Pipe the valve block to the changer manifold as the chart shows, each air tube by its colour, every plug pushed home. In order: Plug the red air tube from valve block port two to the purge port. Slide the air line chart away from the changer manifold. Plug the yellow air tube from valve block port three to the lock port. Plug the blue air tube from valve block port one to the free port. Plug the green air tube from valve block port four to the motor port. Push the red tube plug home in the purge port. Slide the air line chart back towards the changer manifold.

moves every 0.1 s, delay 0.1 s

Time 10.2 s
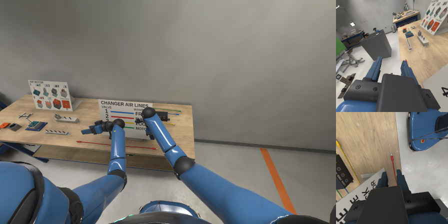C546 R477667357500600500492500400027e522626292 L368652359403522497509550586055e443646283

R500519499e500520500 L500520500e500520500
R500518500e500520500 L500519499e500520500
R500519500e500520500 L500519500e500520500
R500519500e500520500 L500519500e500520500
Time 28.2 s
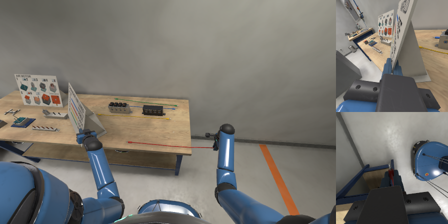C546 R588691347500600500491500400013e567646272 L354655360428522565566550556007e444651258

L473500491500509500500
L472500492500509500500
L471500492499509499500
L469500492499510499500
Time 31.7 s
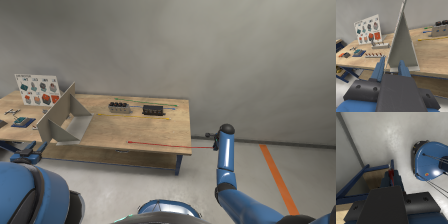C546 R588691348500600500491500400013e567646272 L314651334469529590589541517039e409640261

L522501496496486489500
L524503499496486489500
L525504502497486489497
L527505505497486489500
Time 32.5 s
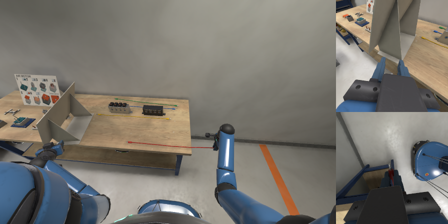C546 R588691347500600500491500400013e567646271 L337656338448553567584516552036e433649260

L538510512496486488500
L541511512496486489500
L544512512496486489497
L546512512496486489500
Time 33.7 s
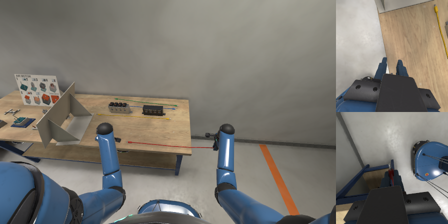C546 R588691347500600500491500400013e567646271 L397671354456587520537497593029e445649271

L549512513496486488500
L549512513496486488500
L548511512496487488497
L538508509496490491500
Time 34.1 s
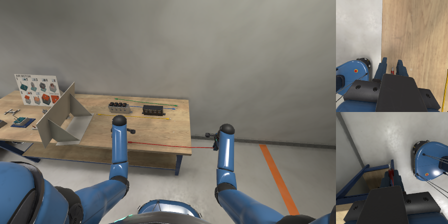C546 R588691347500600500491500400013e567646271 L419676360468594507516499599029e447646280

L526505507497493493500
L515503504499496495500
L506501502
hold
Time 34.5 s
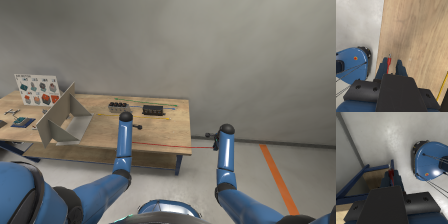C546 R588691347500600500491500400013e567646271 L426678362474597502509500600026e448644284

hold
hold
L504508498500499500500
L508517497
L510524496500499500500
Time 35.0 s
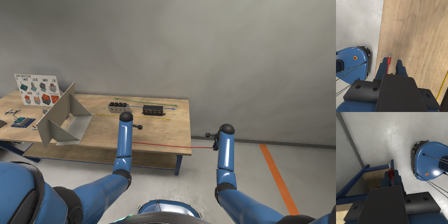C546 R588691347500600500491500400013e567646271 L428681361474597502508500600026e449645283

L511527495500499500497
L508525496
L503519498
L501513500
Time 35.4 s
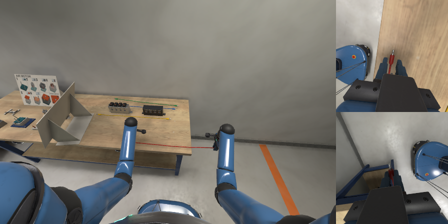C546 R588691347500600500491500400013e567646271 L431692360474597501507501600023e450646280

L500509500
L500505499
hold
hold
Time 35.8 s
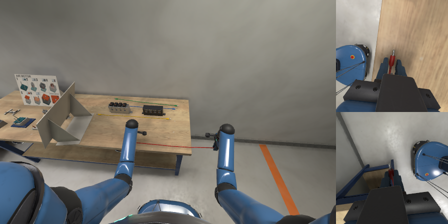C546 R588691348500600500491500400013e567646272 L432694360474597502507500600023e450646280

L500502500500500500477
hold
L500501500
hold
L499501500
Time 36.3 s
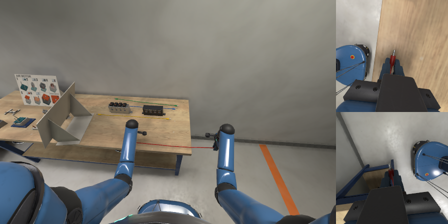C546 R588691348500600500491500400013e567646272 L432694360474597502507500600013e450646280

hold
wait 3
R499499500 L500497500
R498499500 L501492500
R497499500 L502489500
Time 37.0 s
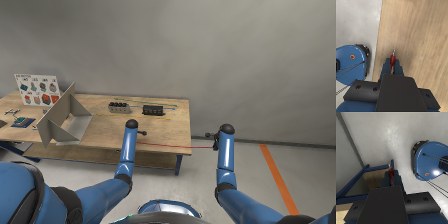C546 R588691347500600500491500400013e567646271 L432693360474597502507500600013e450646280

L502489500
R499500500 L502493500
hold
hold
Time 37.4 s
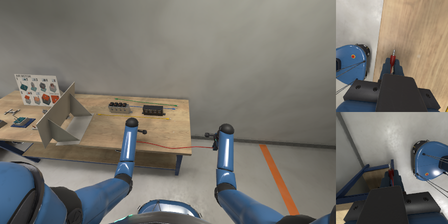C546 R587691347500600500491500400013e567646271 L433690360474596502507500600013e450646280

hold
R500497500 L500497499
R500490500e500491500 L500491499e500491500
R500482500e500482500 L500483500e500482500
R500479500e500478500 L500479500e500478501
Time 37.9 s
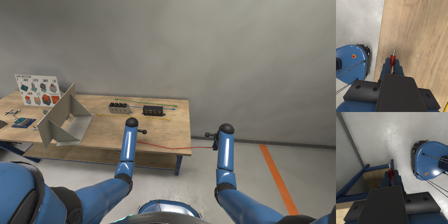C546 R587690348500600500491500400013e567646271 L433690360474597502507500600013e450646280

R500481499e500480499 L500480499e500479500
R500485499e500484499 L500485500e500484500
hold
hold
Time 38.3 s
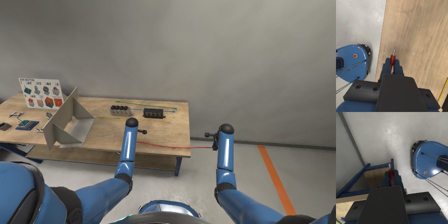C546 R587691348500600500491500400013e567646271 L433690360474597502507500600013e450646280

hold
hold
R500499500 L499499499
hold
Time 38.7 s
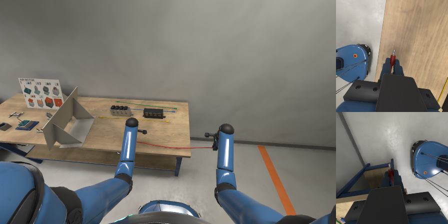C546 R587691347500600500491500400013e567646271 L433690360474597502507500600013e450646280

hold
hold
hold
B502503500
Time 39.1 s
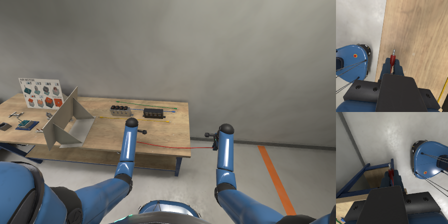C546 R587691347500600500491500400013e567646271 L432690360474597502507500600013e450646280

B505510500
B509518500
B513526500
B518533500
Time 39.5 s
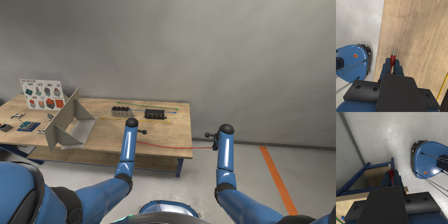C546 R587691348499600500491500400013e566646272 L432690360473596502507500600013e449646281

B521540500
B524545500
B527550500
B529554500
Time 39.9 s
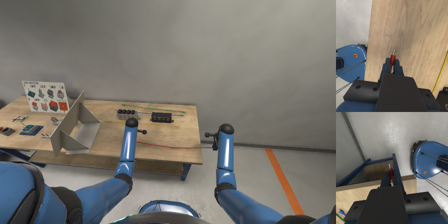C546 R587691348500600500491500400013e566646272 L432690360474596502507500600013e450646280

B530557500
B532560500
B532561500
B532561500
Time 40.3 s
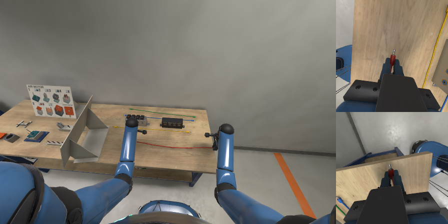C546 R587691347500600500491500400013e567646271 L433690360474597502507500600013e450646280

B531559500
B530556500
B528553500
B526550500
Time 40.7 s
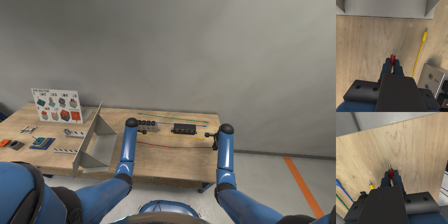C546 R587691347500600500491500400013e567646271 L433690360474597502507500600013e451646280

B524545500
B520538501
B517531501
B513524500
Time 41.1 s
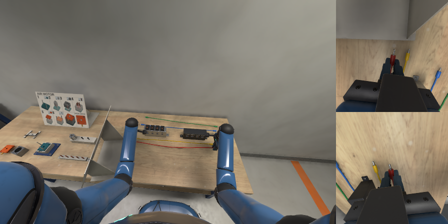C546 R588691347500600500491500400013e568646271 L433690359474597502507500600013e451646279

B508516499
B504508500
hold
hold
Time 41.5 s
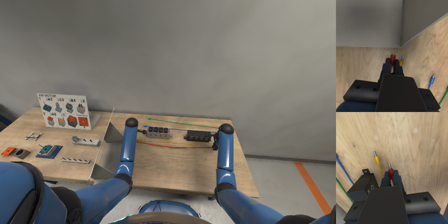C546 R588691347500600500491500400013e567646271 L433690360474597502507500600013e451646280

hold
hold
hold
R500497500501495500500 L502498500501505500500
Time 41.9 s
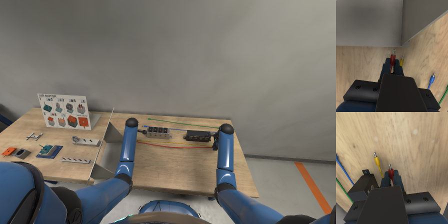C546 R587691347500600500491500400013e567646271 L432690360474597502507500600013e450646280

R501495500501490499500 L505495500501510500500
R502493500501486499500 L508493500502514500500
R503491500502483499500 L510491501502517501500
R503491500502482500500 L511491501502518501500
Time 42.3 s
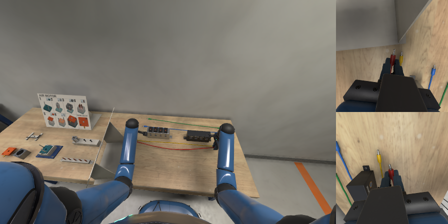C546 R588688348501600502512502401013e567646271 L436687360474596510527498596013e451647277

R502491501502482499500 L511491501502519500500
R501491501502482499500 L512492501502519500500
R499491501502482499500 L513492501502518500500
R498492501502482499500 L514491500503518501500
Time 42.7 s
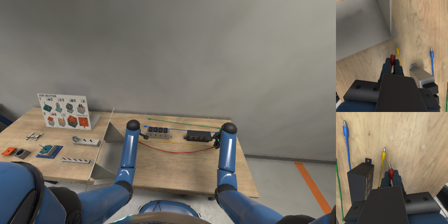C546 R589684348501600506538505408013e567646270 L441683361478596519553495585013e452649272

R498491500502482498500 L515491500503519501500
R497491500502482498500 L516491500502519501500
R495491501502482498500 L517491500502518501500
R494491502502482498500 L518491500503518501500
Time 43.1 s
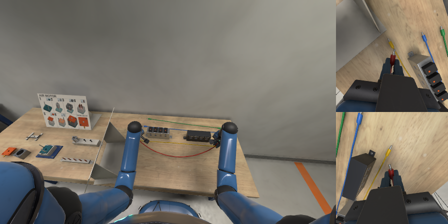C546 R587680349502600510563506422013e566646269 L448680361483594529575493566013e452649269

R494491501502482498500 L519491500503518502500
R493491501502482498500 L520492499503518502500
R493491501503482497500 L520492499503518502500
R492492500503483497500 L521491499503518502500
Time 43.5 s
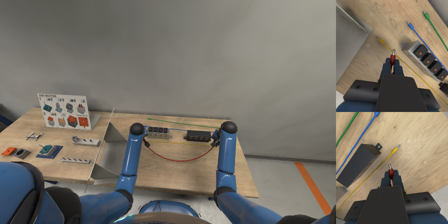C546 R584677349502599514582506443013e565647268 L457676361489592537590493542013e453650265

R492492500503483497500 L521491499504518502500
R491491501504483497500 L521491499505518503500
R490491501504482496500 L522492499505518503500
R490492501504482496500 L523492499505518503500
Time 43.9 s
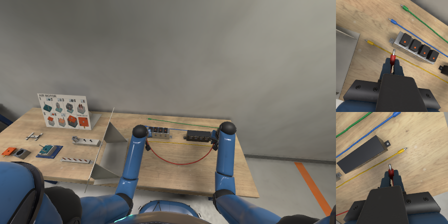C546 R580673349503598520594504467013e564648266 L466672361497589545599496516013e454651262

R491493503504483496500 L522492501504517503500
R493495509502486497500 L520495506502515502500
R494499514499489498500 L517499512500512502500
R497502514497493499500 L510503513498507501500
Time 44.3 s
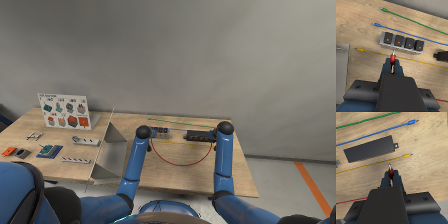C546 R577671353503597523599500488013e563647268 L475670363504588548600500493013e455650264

R500503511 L503503511497502500500
R501502506499500500500 L500502506498500500500
R500500502 L500500502
hold
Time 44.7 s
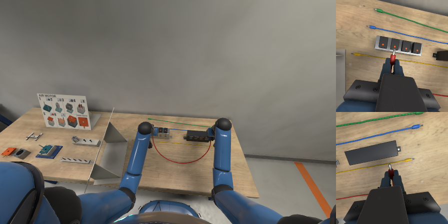C546 R577672356502598521600500490013e563646271 L476671366505589545600500491013e456649268

hold
R500500500499500500500
hold
hold
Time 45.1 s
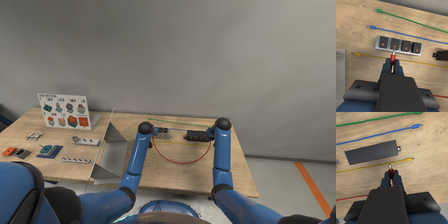C546 R577672356502598520600499490013e563646271 L476671366504589545600500491013e456649268

hold
hold
hold
R500499499
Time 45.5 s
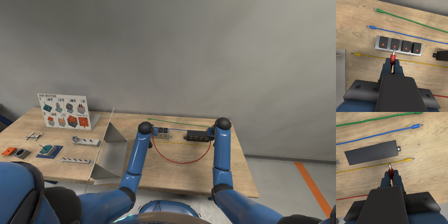C546 R577672356502598520600499490013e563646272 L476671366504589545600500491013e456649268

R501499499 L500499499
hold
hold
hold
R500510498496500501500 L500510497496500501500
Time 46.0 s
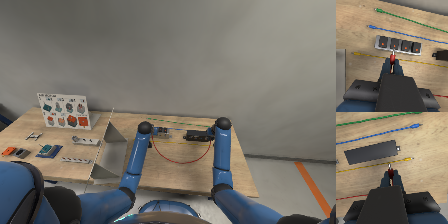C546 R577672356502598520600499490013e564646271 L476671366504589545600500491013e456649268

R499522497492499501500 L501522495492500501500
R499531498489499501500 L502531493489499501500
R500535498488499501500 L502535493487499501500
R499533500491499501500 L502534495490499501500
